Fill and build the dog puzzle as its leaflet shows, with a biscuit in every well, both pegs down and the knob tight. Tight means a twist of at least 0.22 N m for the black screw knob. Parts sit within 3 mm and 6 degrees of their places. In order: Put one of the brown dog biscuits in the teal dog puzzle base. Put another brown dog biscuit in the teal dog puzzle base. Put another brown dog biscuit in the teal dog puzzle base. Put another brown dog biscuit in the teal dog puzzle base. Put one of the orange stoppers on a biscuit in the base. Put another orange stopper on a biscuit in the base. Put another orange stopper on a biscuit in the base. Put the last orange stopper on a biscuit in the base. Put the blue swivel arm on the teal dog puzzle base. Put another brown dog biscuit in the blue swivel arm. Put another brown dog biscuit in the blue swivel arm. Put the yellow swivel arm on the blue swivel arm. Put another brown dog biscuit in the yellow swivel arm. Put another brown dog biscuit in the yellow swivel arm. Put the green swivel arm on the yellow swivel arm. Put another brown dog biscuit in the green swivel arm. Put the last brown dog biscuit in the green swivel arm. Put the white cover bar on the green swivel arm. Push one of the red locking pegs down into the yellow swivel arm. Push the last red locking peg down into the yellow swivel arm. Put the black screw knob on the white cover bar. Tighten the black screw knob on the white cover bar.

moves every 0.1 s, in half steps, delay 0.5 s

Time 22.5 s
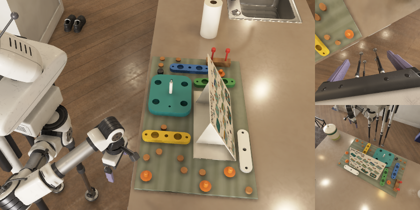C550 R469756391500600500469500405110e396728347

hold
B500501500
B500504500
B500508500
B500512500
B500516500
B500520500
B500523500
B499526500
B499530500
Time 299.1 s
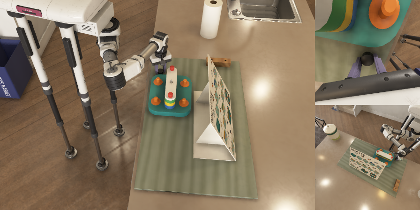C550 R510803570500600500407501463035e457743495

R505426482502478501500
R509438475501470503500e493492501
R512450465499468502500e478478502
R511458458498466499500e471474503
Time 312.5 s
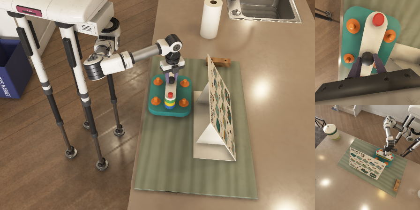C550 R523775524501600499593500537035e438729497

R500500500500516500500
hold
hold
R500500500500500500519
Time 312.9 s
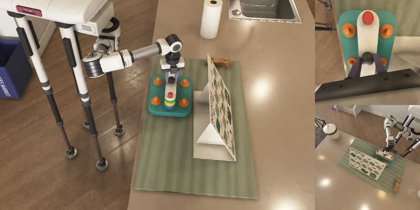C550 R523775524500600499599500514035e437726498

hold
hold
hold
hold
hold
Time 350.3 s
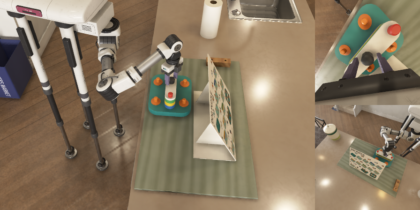C550 R523775524500600500562500579054e449757493

R499500502499440502500
R500500500499438502500
R500500500500438500500
R500500500500440500500
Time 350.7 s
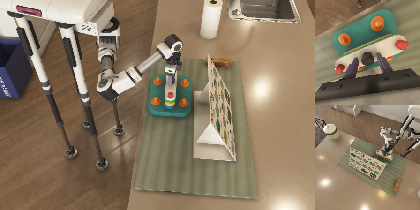C550 R523775524500600499520500598054e449758493

R500500500500440500500
R500500500500440500500
R501500498500440500500
R501500498499440502500
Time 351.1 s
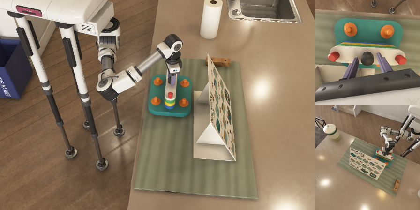C550 R523775524500600499473501596054e449757493

R500500500499438502500
R500500500500438500500
R500500500500448500500
R500500500500470500500
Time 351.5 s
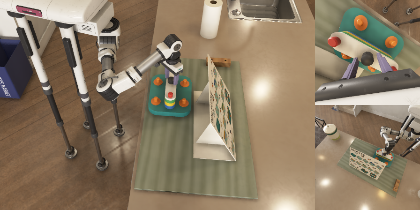C550 R523775525501600499433501574054e449758493

hold
hold
hold
R499500502
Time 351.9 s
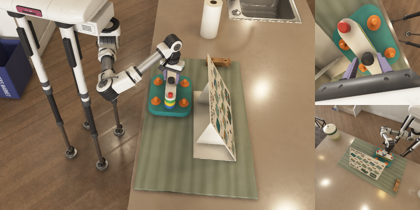C550 R523775524501600499407501537054e449758493

hold
hold
R500500500500500500496
hold
hold
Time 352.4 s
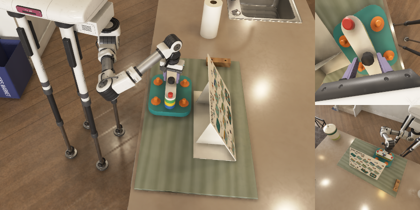C550 R523775525501600499404501529054e449758493

hold
R500500500500500500496
hold
R500500500500500500496
hold
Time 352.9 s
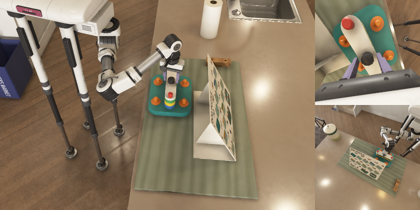C550 R523775525501600499404501529050e449758493

R500500500500500500496
hold
R500500500500500500496
hold
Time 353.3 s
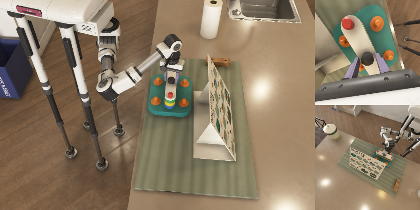C550 R523775525501600499404501529042e449758493

R500500500500500500496
hold
hold
hold
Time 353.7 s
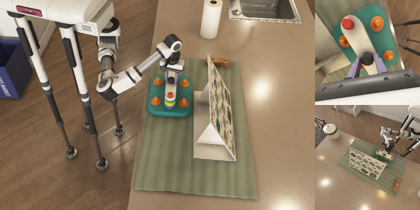C550 R523775525501600499404501529036e449758493

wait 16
R500500500500510500500
R500500500500540500500
R500500500500566500500
R500500500500576500500
R500500500500576500500
R500500500501576498500
R500500500501578498500
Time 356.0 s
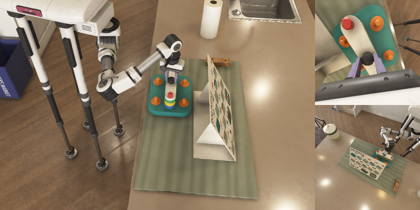C550 R523775525501600499405501532035e449758493

R500500500500578500500
R500500500500578500500
R500500500500578500500
R500500500501576498500
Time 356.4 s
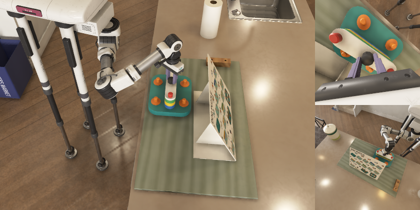C550 R523775525500600499435501576035e447754493

R500500500501576498500
R500500500500578500500
R500500500502578501500
R500500500503578499500
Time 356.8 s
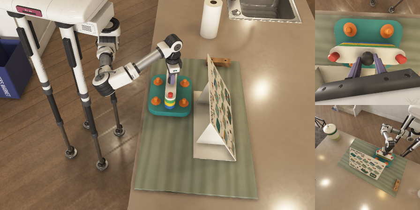C550 R523775524500600499488501599035e445749493

R500500500501576498500
R500500500501576498500
R500500500501578498500
R500500500501578498500
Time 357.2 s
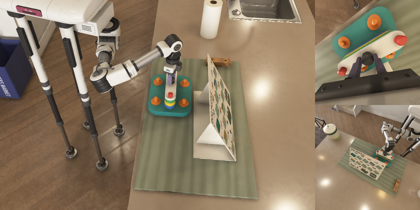C550 R523775524500600499545501589035e443744493

R500500500501578498500
R500500500501576498500
R500500500500576500500
R500500500500578500500
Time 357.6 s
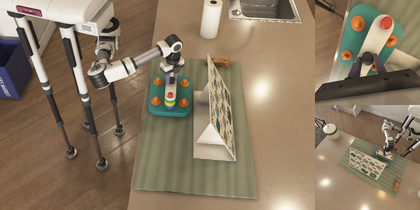C550 R523776524500600499587500550035e441739494

R500500500498578499500
R500500500498568499500
R500500500500538500500
hold
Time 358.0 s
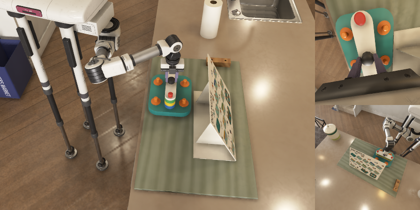C550 R523776524500600500600500493035e439732496

hold
R500500500500500500519
hold
hold
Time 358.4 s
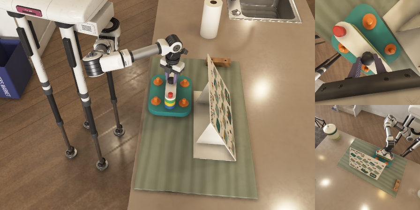C550 R523776524500600500581500441035e437725499

hold
hold
hold
hold
hold
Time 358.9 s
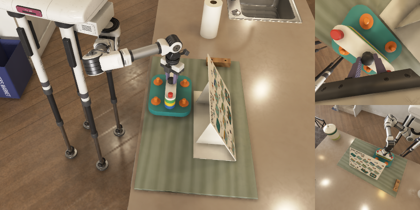C550 R523776524500600500577500437035e437725499

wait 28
Re504518493
Re512550482
Re519572476
Re525578479
Re527580483
Re530580486
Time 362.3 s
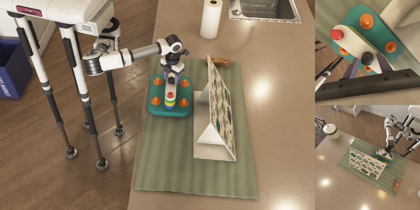C550 R523776524500600500578500437054e437725499

Re536578492
Re531566496
hold
hold
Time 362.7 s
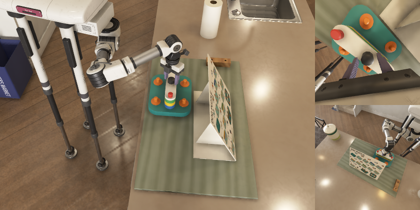C550 R523776524500600500578500437054e440738495

Re503508499
hold
hold
hold
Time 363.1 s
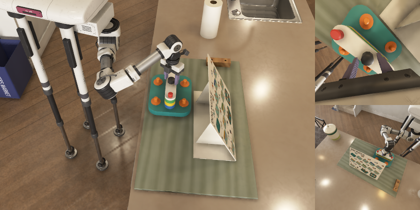C550 R523776524500600500578500437054e447755493

R500500500500486500500
R500500500500462500500
R500500500500444500500
R500500500500438500500
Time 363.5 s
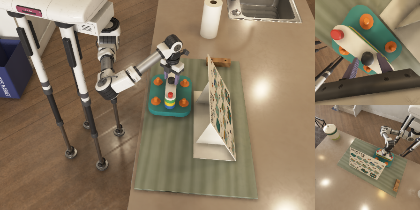C550 R523776524500600500578500437054e448757493

R500500500499440502500
R500500500499440502500
R500500500500438500500
R500500500500438500500
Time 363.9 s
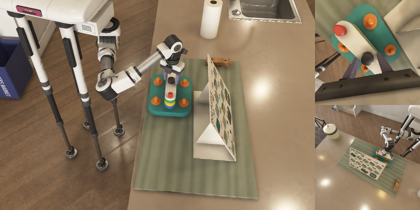C550 R523776524500600500588500453054e448757493

R500500500500440500500
R501500503500440500500
R501500503500440500500
R500500500500438500500
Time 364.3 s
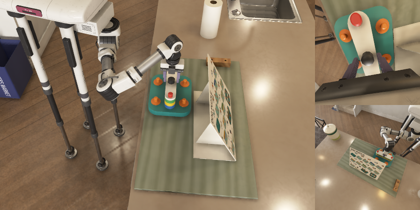C550 R523776524499600499600501497054e449758493

R500500500500438500500
R500500500500440500500
R500500500500440500500
R500500500500440500500
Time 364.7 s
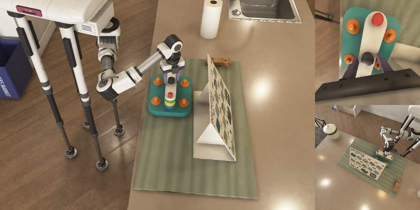C550 R523776525500600499591501543054e449758493

R500500500500440500500
R501500498498438499500
R501500498498438499500
R500500500499440502500
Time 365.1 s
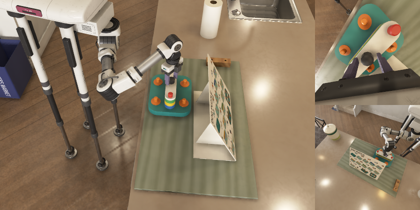C550 R523776525500600499562501579054e449758493

R500500500499440502500
R500500500500440500500
R500500500500438500500
R500500500500438500500
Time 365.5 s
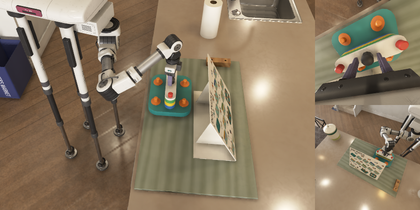C550 R523776524501600499520501598054e449758493

R500500500500440500500
R500500500500440500500
R498500499500440500500
R500500500500452500500
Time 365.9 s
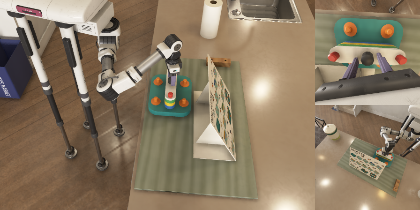C550 R523776524501600499474502597054e449758493

hold
hold
R500500500499500502500
hold
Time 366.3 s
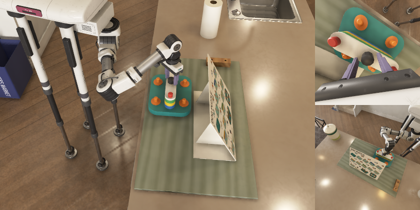C550 R523776525501600499433502574054e449758493

R500500500500500500500
hold
hold
R500500500500500500496
